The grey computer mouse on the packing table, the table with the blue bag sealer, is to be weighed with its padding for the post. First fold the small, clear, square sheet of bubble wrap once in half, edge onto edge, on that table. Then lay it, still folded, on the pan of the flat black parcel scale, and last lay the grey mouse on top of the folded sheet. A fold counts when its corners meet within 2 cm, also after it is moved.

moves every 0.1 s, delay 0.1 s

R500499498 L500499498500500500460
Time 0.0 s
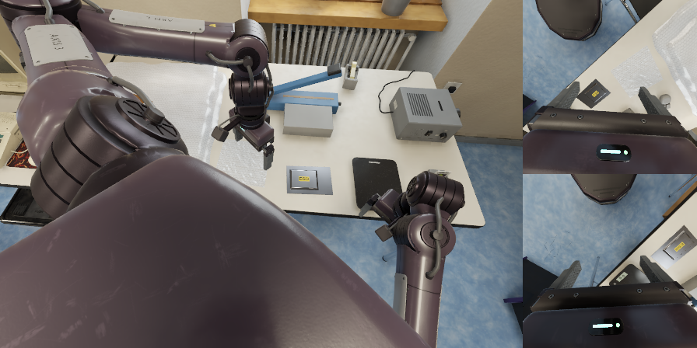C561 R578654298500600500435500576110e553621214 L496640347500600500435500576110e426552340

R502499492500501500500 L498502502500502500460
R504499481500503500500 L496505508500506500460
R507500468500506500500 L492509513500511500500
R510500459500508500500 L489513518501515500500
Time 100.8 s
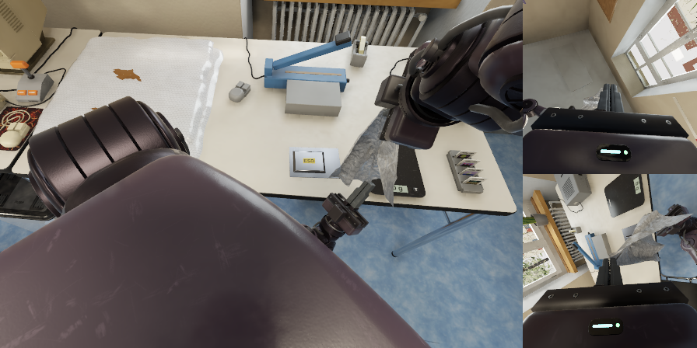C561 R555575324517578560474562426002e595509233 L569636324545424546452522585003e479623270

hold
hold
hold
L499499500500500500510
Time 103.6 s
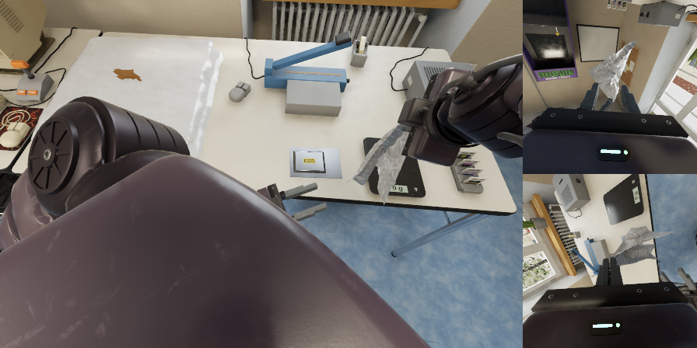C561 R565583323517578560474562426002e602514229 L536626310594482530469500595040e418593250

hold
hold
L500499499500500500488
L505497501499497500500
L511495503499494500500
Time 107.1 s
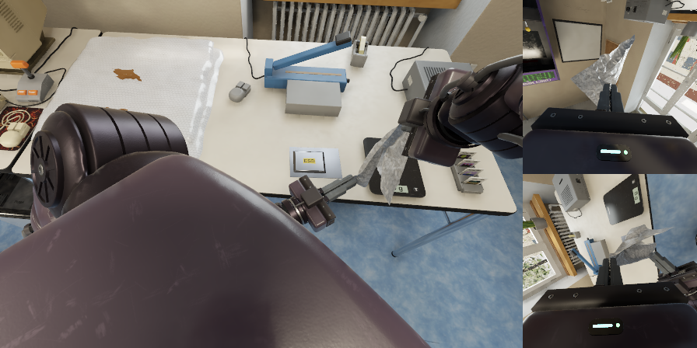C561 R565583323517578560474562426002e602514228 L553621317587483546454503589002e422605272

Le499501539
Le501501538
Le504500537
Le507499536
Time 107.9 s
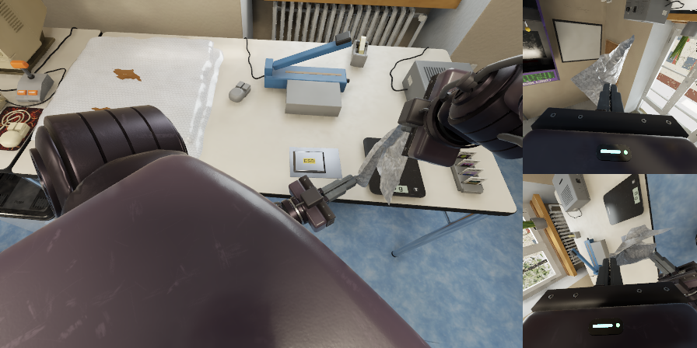C561 R565583323517578560474562426002e602514228 L553621317587483546454503589002e426604304

Le516497528
Le517497526
Le517497525
Le518497524
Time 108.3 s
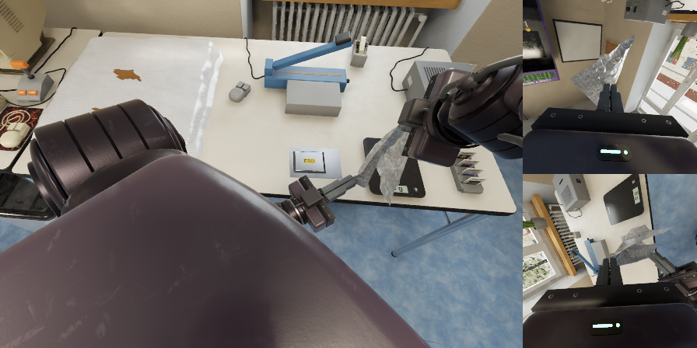C561 R565583323517578560474562426002e602514228 L553621317587483546454503589002e433603316

R500499498 Le518496521
R503504497501498501500 L499501498501500503500
R507510495502495503500 L497504497504501507500
R511516492502493505500 L496506495506502511500
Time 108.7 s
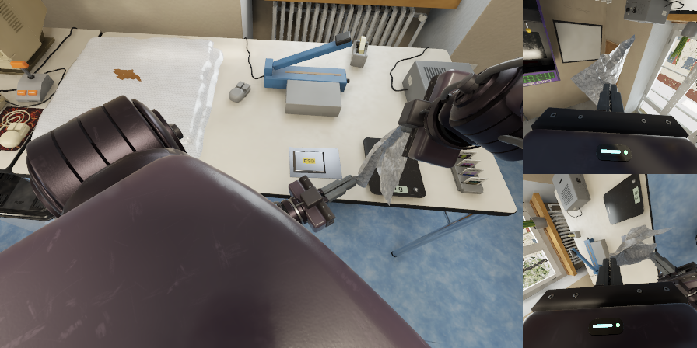C561 R566584323515578561475562426002e605517225 L553622317588485546454500589002e437601322

R514520490503491507500 L496508495507502515500
R516523491504490507500e522527465 L496508496508501516500
R516523491504489507500 L496507496509501516500
R515523491503489507500 L496506495508502516500
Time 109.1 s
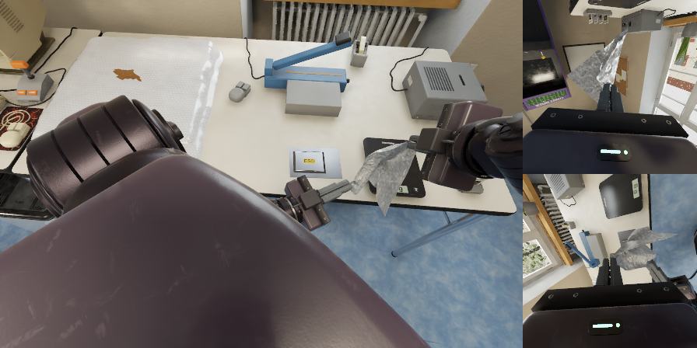C561 R573594320499576565479563425002e614528211 L551625316590500543458480589002e433595326

R515523491503490507500 L497506495508502516500
R516523491504490507500 L497506496508502516500
R516524490504489507500 L498506496508501516500
R515524490504489507500 L499505496508501516500
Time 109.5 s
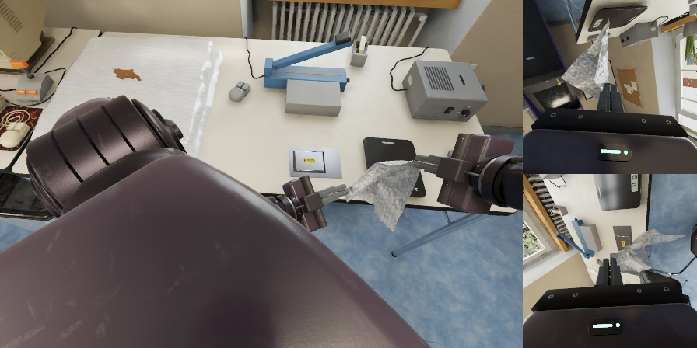C561 R580604316479572567485565425002e618540199 L549628314589518542468460586002e432592328

R515523491504490507500 L500503496508502516500
R515523492503490507500e502513492 L502501497508502516500
R515523492503490507500 L503500497508501516500
R516523491503490507500 L505500497508501516500
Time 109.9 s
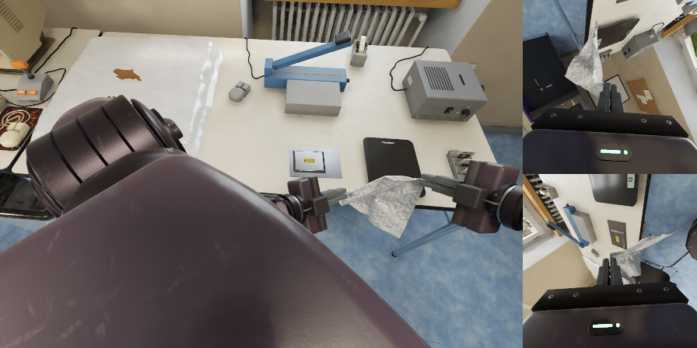C561 R587615313461565565489567427002e619547195 L550630313583535543482444581002e434595327

R515523491503490507500 L507499496508502516500
R513521492503491506500 L507498496508502514500e520519492
R511518493503492505500 L507498498507501512500e522520490
R508513495502494504500 L505498498505500509500e519518489
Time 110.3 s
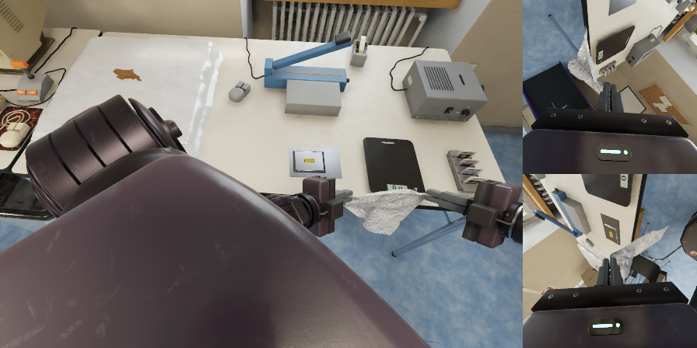C561 R593624310447558562493569428002e619551196 L553630312576547545497434575002e439601325

R505509496501496502500 L503498498504500507500e515515491
R503504498501498501500
R500501499 L500499499501500501500
hold
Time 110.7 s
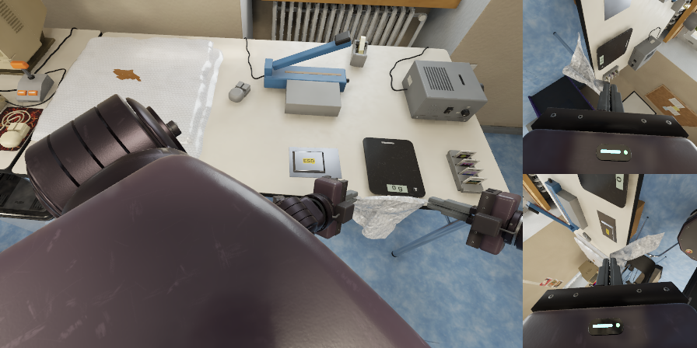C561 R596629308440554559494571430002e618554198 L555629312571553547505429571002e446607321

hold
hold
hold
hold
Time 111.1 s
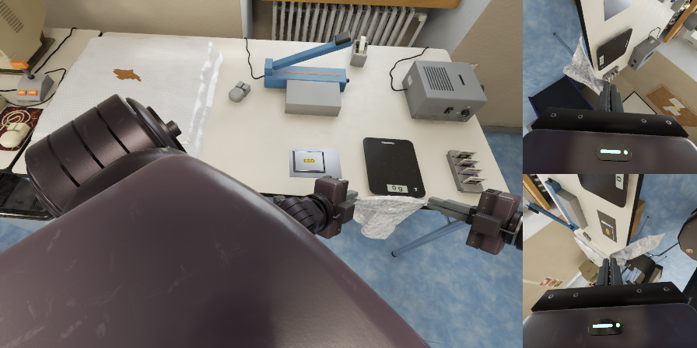C561 R596629308440554559494571429002e619554198 L555629312570553548505429571002e446607321

R499499501
hold
hold
R499500499
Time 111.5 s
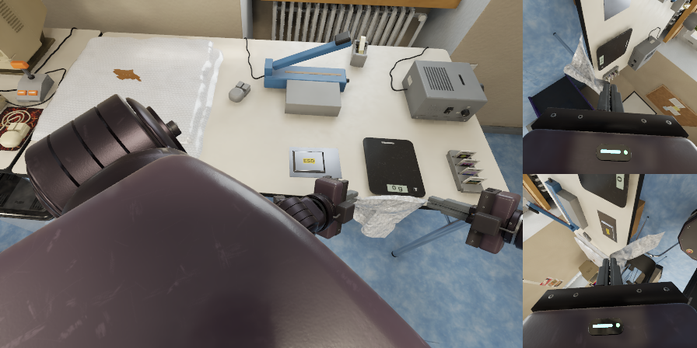C561 R596629309440554559494571429002e619554199 L555629312570553548505429571002e446607320

hold
hold
R492505499 L492506499e489496499
R485512499500499500500 L484513499e477491498
R477519499 L477519499500501500500e474485503
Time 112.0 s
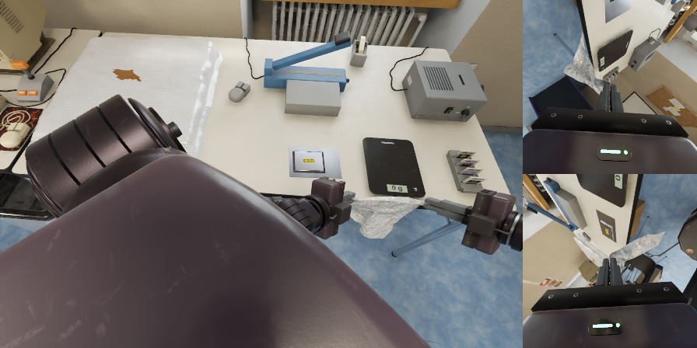C561 R593632308440554559495571429002e618556199 L551632312570553548505429571002e441606320

R473525499 L473524499
R474529499 L474528500
R477530500 L477530500
R480532501 L480533501
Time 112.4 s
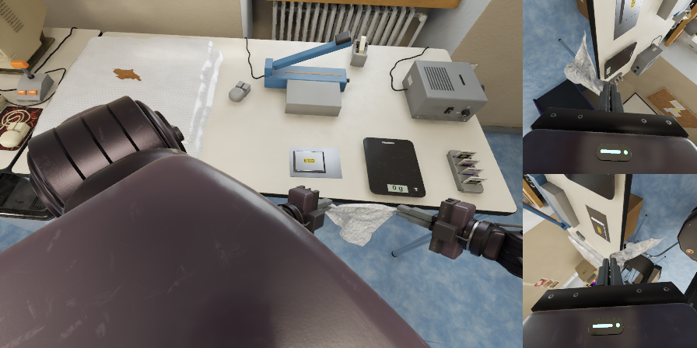C561 R582644308439554558495571429002e617563202 L541644311571553547506430571002e432598322

R484533503 L484533503
R489533507 L489533507
R494530514 L494531513
R499520524 L499521525
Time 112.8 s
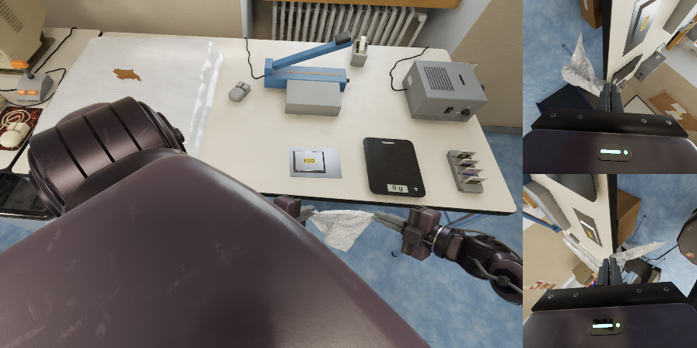C561 R577659312439554558495571429002e614573210 L536659315571553547505429571002e430596323

R502510533 L502510533
R503506532 L502505532
R502504527 L501504527
R501502519 L501502520
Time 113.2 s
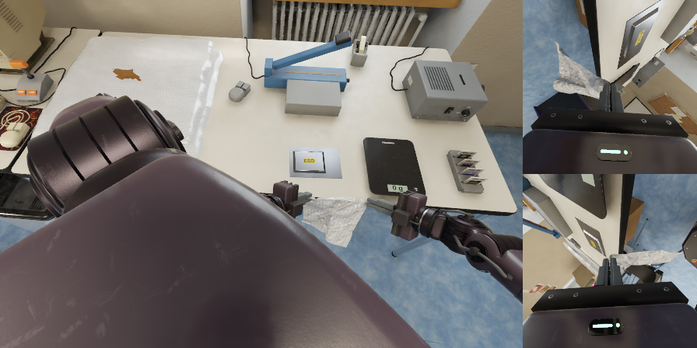C561 R578663326439554558495570429002e608578222 L536663329571553547506430571002e430589328

R501501513 L501500513
R501500506 L501500505
L500500501
hold
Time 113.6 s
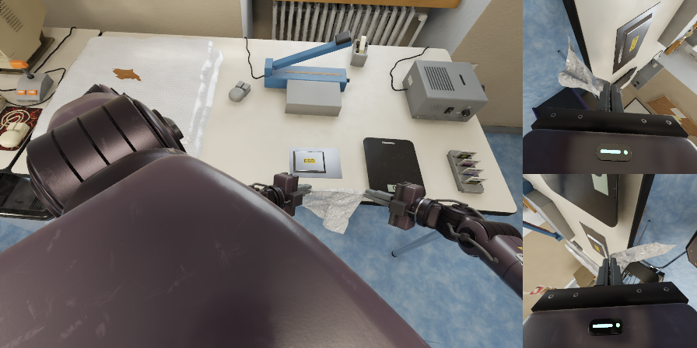C561 R578664330440554558495570429002e605579226 L537664333571553547506430571002e430588330

hold
hold
hold
R500499498 L500499498
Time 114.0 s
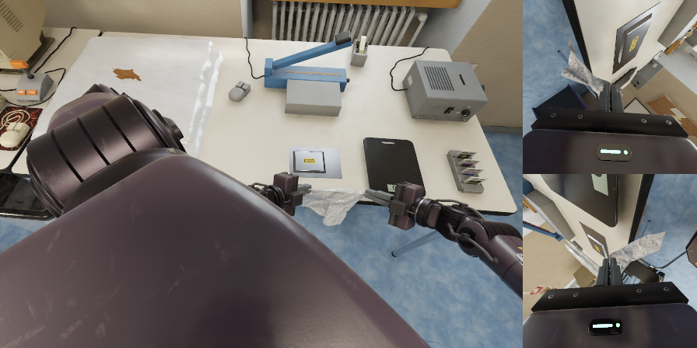C561 R578664330440554558495571429002e605579226 L537664333571553547506430571002e430588330

L500499497
hold
hold
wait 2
R501498505 L501499505
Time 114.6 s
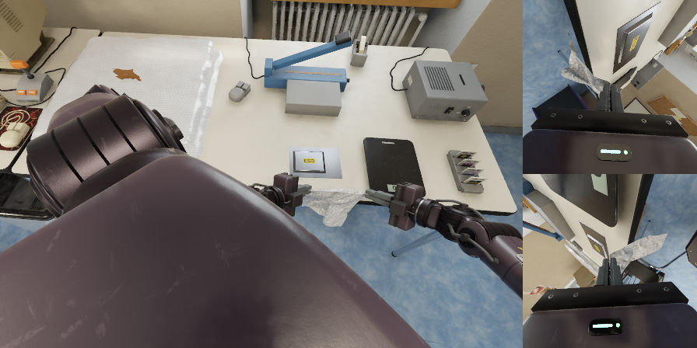C561 R578664330440554558495571429002e605579226 L537664332571553547506430571002e430588330

R502497512 L502498513
R501497518 L502498520
R501497523 L502497523
R502495525501501499500 L502495524
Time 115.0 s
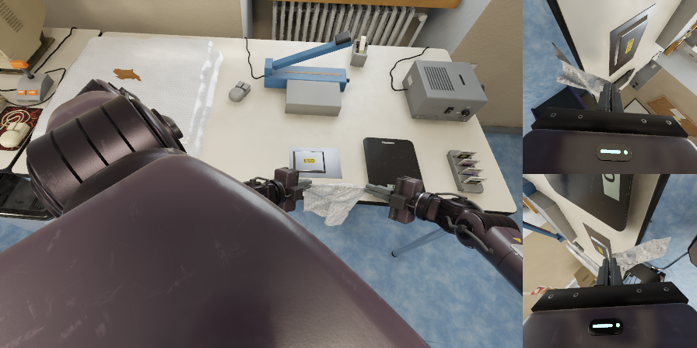C561 R579663336440554558495571429002e600579234 L537663340571553547506430571002e430584332

R502494523 L502493524
R502492519 L502492521501500500500
R502492516 L502492516
R501493512 L501493511
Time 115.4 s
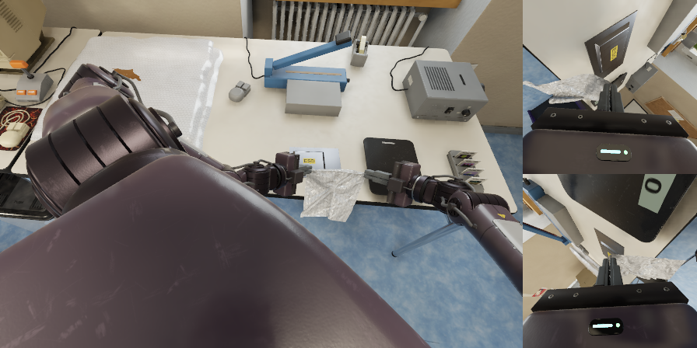C561 R580660346440554559495571430002e593580242 L538661350571552547505429570002e430579335

R500495507 L500495508
R500496502
hold
R500498498
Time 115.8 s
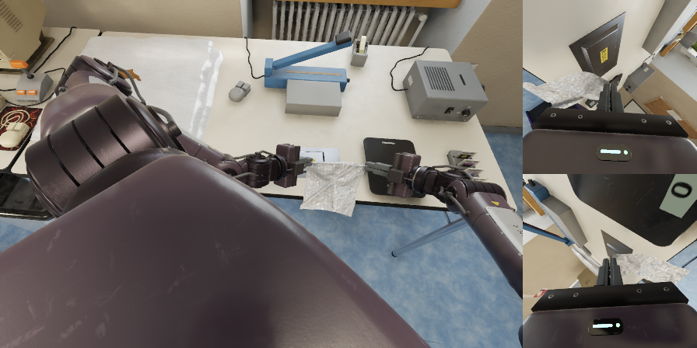C561 R580659350440554559495571430002e591580244 L539659353571553547506429570002e429578335

hold
L500499499
hold
R499499498
hold
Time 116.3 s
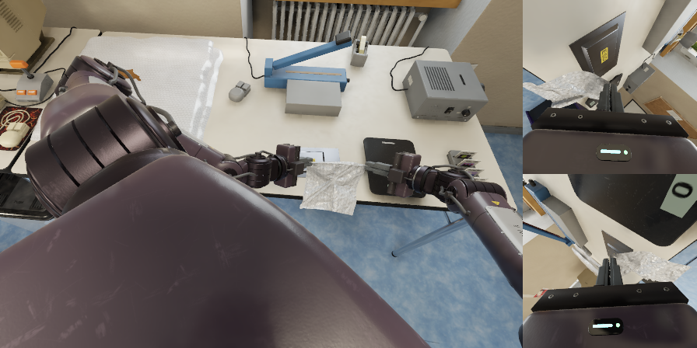C561 R580659350440554559495571430002e591580244 L539659353571552547505429570002e429578335

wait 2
R500494502503500500500 L500494503503500500500
R500488507506500500500 L501489507506500499500
R500486509508499500500 L501486510508500499500
R500485509508499499500 L501485511508500499500e503497503
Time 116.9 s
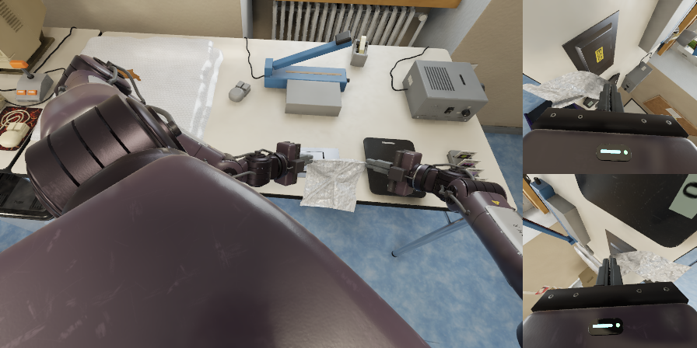C561 R580656353440551562495575434002e589580245 L539656355571549550505425566002e429577335

R500487507507500499500 L501487509507500499500
R500490505505500500500 L500491505505500500500
R499495501503500500500 L500495501503500500500
hold
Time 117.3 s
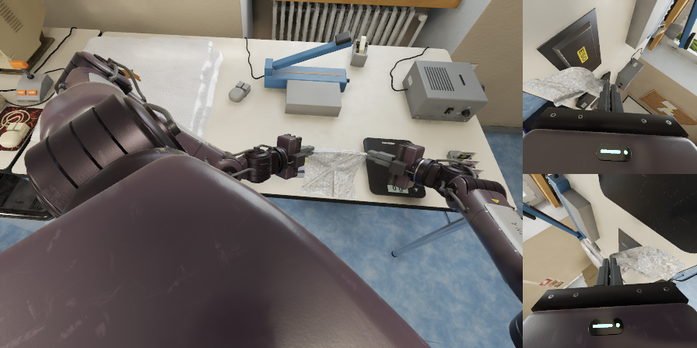C561 R580652356440545566496581441002e589581246 L539652359571544554505420559002e430576336

hold
hold
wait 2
R499497497
hold
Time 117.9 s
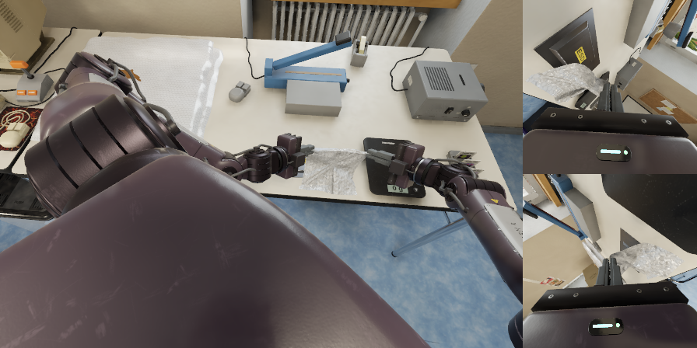C561 R580652356440545566496581441002e589580245 L539652359571544555505419559002e430577336

hold
hold
R499503495503500500500 L499503497503500500500
R499507492506501500500 L499507494506500499500
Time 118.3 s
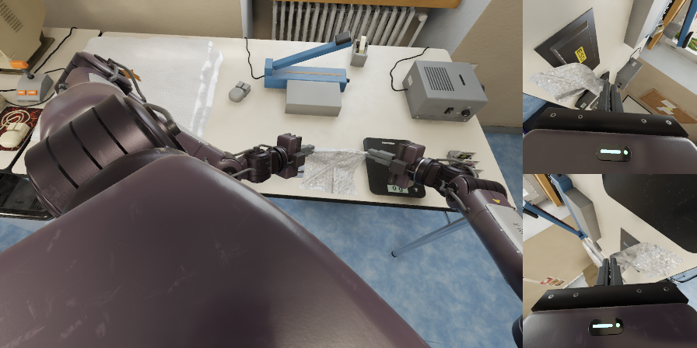C561 R580652356440545567496581442002e590581244 L539652359571543555504419558002e430578336

R499511489509501500500 L499511490509499499500
R498514486510500499500 L498514487511499499500
R498514484510500499500 L498514485510500499500
R498512484509500499500 L498513484509500499500
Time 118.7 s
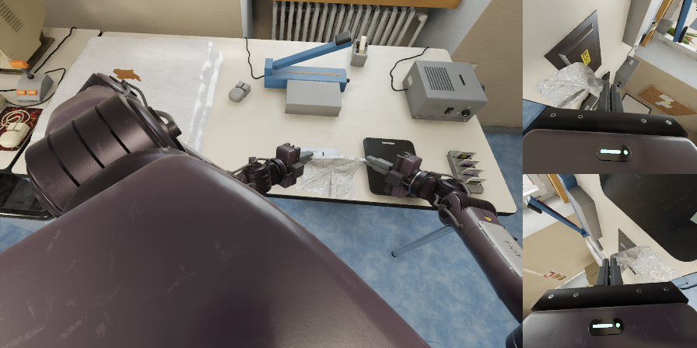C561 R580658352441536572496588453002e590588239 L539658355572535561503412547002e433589331

R498511485507500500500 L499511485507500499500
R498509487506500500500 L499509487506500500500
R499506490504500499500 L499507491504500500500
R499504493503500500500 L499505493503500500500
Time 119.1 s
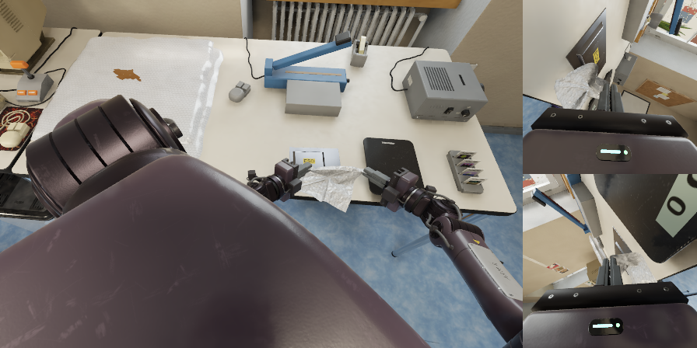C561 R579663346441529576497593462002e589593235 L538663349572528564503407537002e436596326

R499501495
R499499497
hold
hold
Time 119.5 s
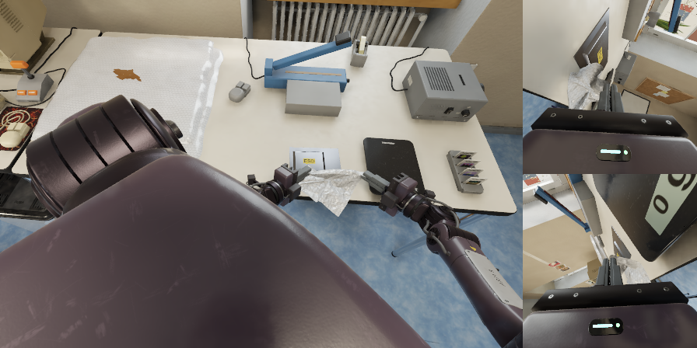C561 R579664345441527576497593464002e589594235 L538664348572527564503407536002e436597325

hold
hold
L500499499500500500518
hold
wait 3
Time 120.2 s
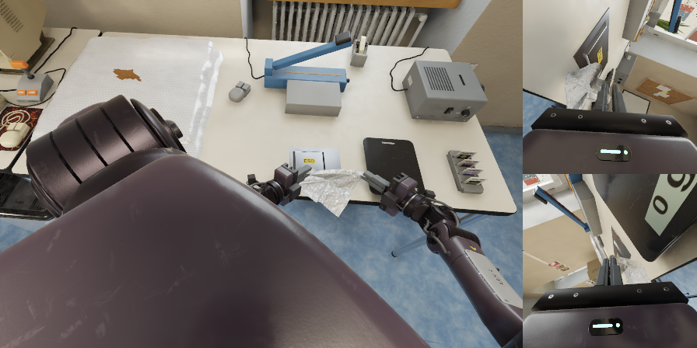C561 R579664345441527576497593464002e589594235 L538664348572527564503407536020e436597325

hold
L496497495
L489493489
L484494478502500499531
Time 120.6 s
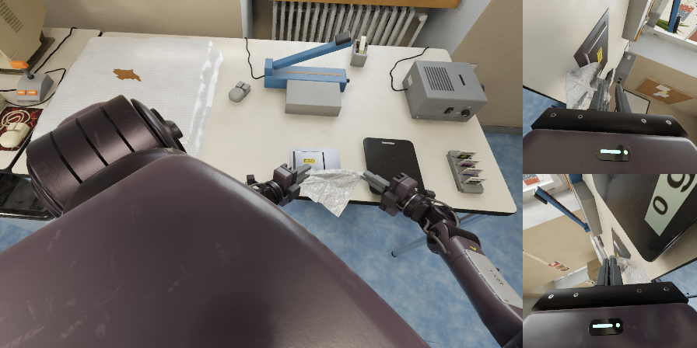C561 R579664345441527576496593464002e589594235 L536662346572527564503407536020e434596325

L484497467505500499500
L490502460507500499500e498521473
L497508457509500499500e498529458
L505515461510499499500e502533448
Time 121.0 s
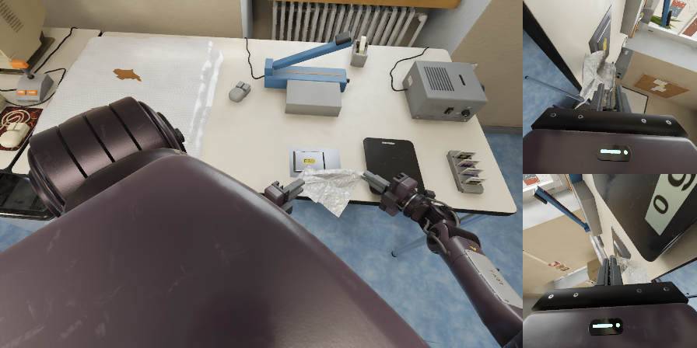C561 R580664345441527576497593464002e589594235 L532664330572520566502404527029e433604313

L514522468510499499500e511532445
L519524475509500499500e518527449
L520522482508500499500e520521456
L517519487506500499500e520515467
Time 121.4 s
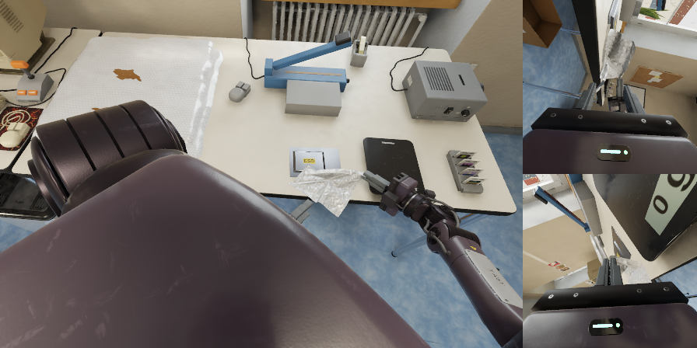C561 R579664345441527576496593464002e589594235 L539673319572509569500401512051e440616291

L513514490504500500500e518510480
L507508494502500500500e513505490
R499499499 L503503498
hold
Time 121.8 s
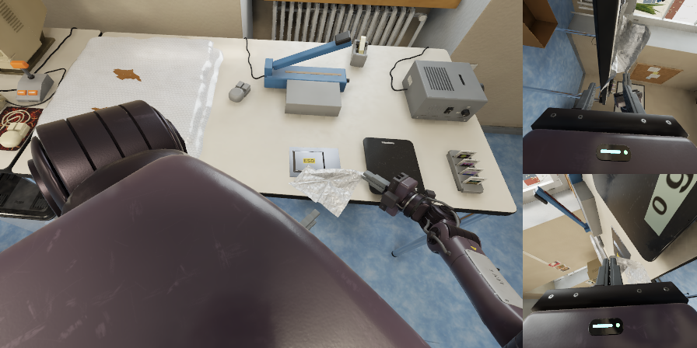C561 R579664345441527576496593464002e589594235 L543678317572506569500400509051e446620285

hold
hold
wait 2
L499499500
hold
